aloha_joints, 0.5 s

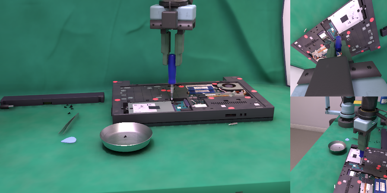R joints -21 40 101 0 90 131, 474 178 137, -1 0 -100, -94 35 1, 19. Camera 350 -612 337, 7 94 -34, 100 -8 -2
[-0.358, 0.707, 1.770, 0.004, 1.575, 2.290, 0.20]

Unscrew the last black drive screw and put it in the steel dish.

[-0.359, 0.709, 1.788, 0.001, 1.571, 2.526, 0.10]
